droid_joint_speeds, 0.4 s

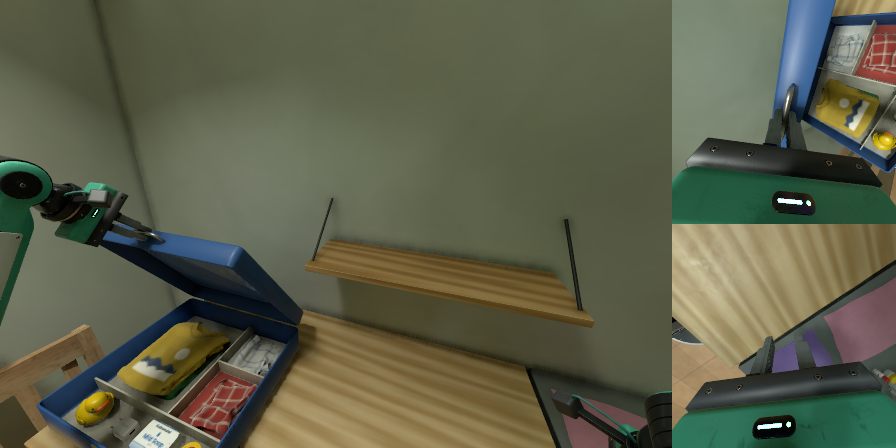R joints 106 62 -114 133 80 -75 3, 455 -264 191, 17 0 -98, 91 -38 16, 30. L joints 23 68 36 108 74 -105 -85, 473 614 486, 73 0 -68, -68 0 -73, 8. Torso joints 643. Base. Head 20 20. Camera 142 32 695, 88 32 -35, 34 -94 0

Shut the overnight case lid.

[0.00, 0.00, 0.00, 0.00, 0.00, 0.00, 0.00, 0.73, -0.37, -0.54, 0.77, 0.42, -0.15, -0.29, -0.24, 0.94, 0.001, 0.000, 0.000, 0.000, 0.00, 0.00]
